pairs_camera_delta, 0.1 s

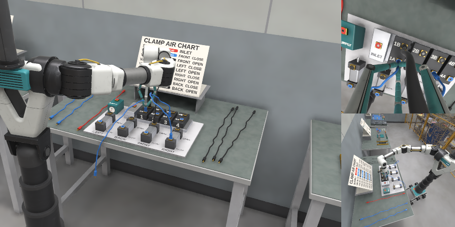R -135 -50 1838, -11 89 45, 85 32 -42, 3, tips 0 -8 200, 7 3 201, -8 5 200. Base. Camera 1803, 5 -87 -48

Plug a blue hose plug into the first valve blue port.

position x=+0 y=-1 z=+0 grip=+7 thumb thumb_x=+0 thumb_y=+16 thumb_z=-5 index index_x=-20 index_y=-11 index_z=-8 middle middle_x=+20 middle_y=-12 middle_z=-8 | base forward=+0 left=+0 turn_left=+0.0
